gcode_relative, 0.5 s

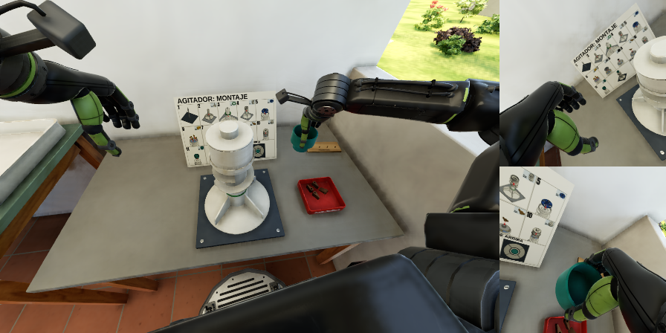R 484 -310 218, 0 0 -100, 87 -49 0, 78, tips 16 1 126, 21 95 127, 4 93 125, -13 93 122, -27 94 107. L 393 147 385, 1 0 -100, -99 17 -1, 61, tips 15 -9 124, 22 -85 126, 4 -85 126, -12 -85 122, -28 -87 109. Camera 96 -20 585, 62 -16 -77, -25 -97 0

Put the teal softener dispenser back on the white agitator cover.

T1 G91 G1 X-17.7 Y66.7 Z103.7 A-0.2 B-0.2 C11.5 S63.1
T2 G91 G1 X-7.1 Y83.2 Z3.9 A0.0 B0.0 C0.0 S60.6
